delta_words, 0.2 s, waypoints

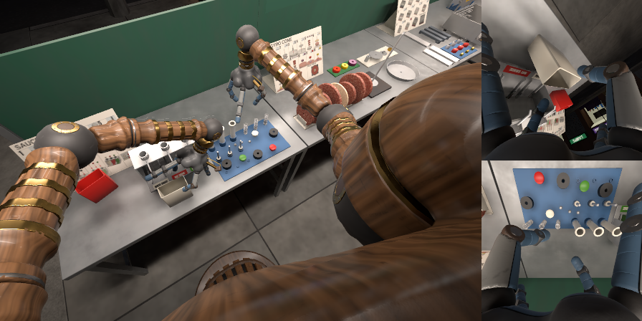R 23 685 739, 0 100 0, -97 0 25, 70, tips 0 -45 179, 145 0 159, 0 44 178, -146 0 157. L -261 808 395, -55 77 -33, 51 0 -86, 90, tips 0 55 179, 146 0 157, 0 -55 179, -146 0 158. Base. Camera 1772, 0 86 51, 100 0 0

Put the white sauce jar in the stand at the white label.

R right 0 open 1t500500500i502500499m500500500r500500500 L down 19 tipnear 1 open 1t500500500i500500500m500500500r500500500 B500500500
